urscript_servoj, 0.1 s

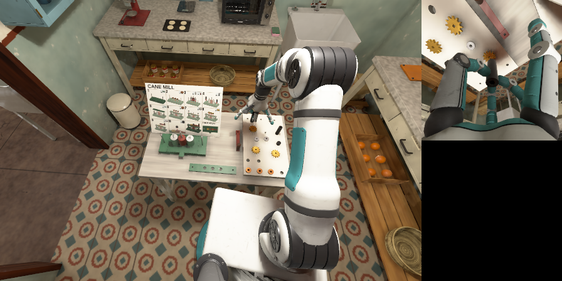R joints -9 47 91 0 42 8, 639 94 153, 0 -1 -100, 100 3 0, 16, tips 0 -17 132, 92 -30 144, 10 13 132, -8 12 132, -97 -32 142. Torso joints 869. Base. Camera 9 201 926, 49 10 -87, 20 -98 0
servoj([-0.1621, 0.8122, 1.5909, -0.0081, 0.7363, 0.1410])
rq_move(229)
set_thumb([0.000, -0.017, 0.132])
set_index([0.092, -0.030, 0.144])
set_middle([0.010, 0.013, 0.132])
set_ring([-0.008, 0.012, 0.132])
set_little([-0.097, -0.032, 0.142])
set_torso([0.869])
set_base([0.000, 0.000, 0.0000])

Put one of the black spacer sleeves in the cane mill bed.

servoj([-0.2457, 0.7977, 1.5860, -0.0083, 0.7558, 0.2329])
rq_move(253)
set_thumb([0.000, -0.011, 0.128])
set_index([0.090, -0.030, 0.145])
set_middle([0.007, 0.010, 0.129])
set_ring([-0.005, 0.007, 0.129])
set_little([-0.100, -0.032, 0.139])
